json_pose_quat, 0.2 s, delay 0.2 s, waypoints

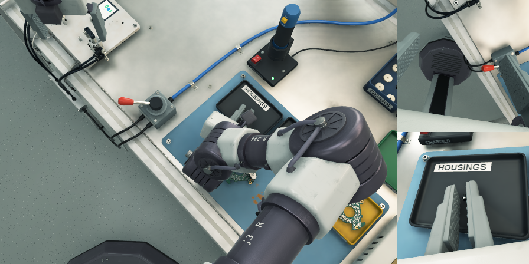R 546 -370 13, 74 -41 -53, -49 -87 0, 11. L 620 -10 199, 0 0 -100, 0 -100 0, 104. Camera 209 -266 862, 31 1 -95, 3 -100 0
{"right": {"position": [0.546, -0.370, 0.013], "rotation": [0.121, 0.846, -0.220, 0.471], "gripper": 0.011}, "left": {"position": [0.620, -0.010, 0.199], "rotation": [0.001, -1.000, 0.000, 0.001], "gripper": 0.104}}

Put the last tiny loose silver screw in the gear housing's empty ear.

{"right": {"position": [0.545, -0.369, 0.011], "rotation": [0.119, 0.849, -0.220, 0.465]}, "left": {"position": [0.620, -0.011, 0.199], "rotation": [0.000, -1.000, 0.000, 0.000]}}
